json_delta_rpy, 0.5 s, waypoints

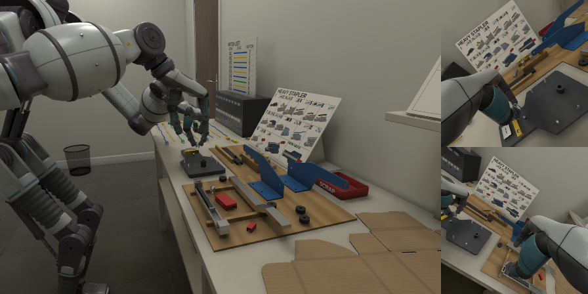R 559 -361 203, 0 0 -100, 98 22 0, 28, tips 22 25 153, 22 92 155, 9 54 93. L 594 -72 76, 1 0 -100, -100 -9 -1, 1, tips 22 -43 153, 24 -73 154, 9 -56 79. Camera 534 -1143 385, 14 95 -30, 99 -14 0

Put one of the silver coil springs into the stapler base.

{"right": {"position": {"x": 0.1, "y": 0.3, "z": -0.3}, "rotation": {"roll": 0.0, "pitch": 0.0, "yaw": -0.3}, "grip": 0.24, "thumb": {"thumb_x": 0.2, "thumb_y": 0.3, "thumb_z": 0.0}, "index": {"index_x": -0.1, "index_y": -0.1, "index_z": 0.0}, "middle": {"middle_x": 0.0, "middle_y": 0.1, "middle_z": 0.2}}, "left": {"position": {"x": -15.6, "y": 0.7, "z": -17.3}, "rotation": {"roll": 0.0, "pitch": 0.4, "yaw": 0.0}, "grip": 0.00, "thumb": {"thumb_x": 2.2, "thumb_y": -10.0, "thumb_z": -2.6}, "index": {"index_x": 2.0, "index_y": 9.7, "index_z": -3.0}, "middle": {"middle_x": 0.0, "middle_y": 0.8, "middle_z": 0.6}}}
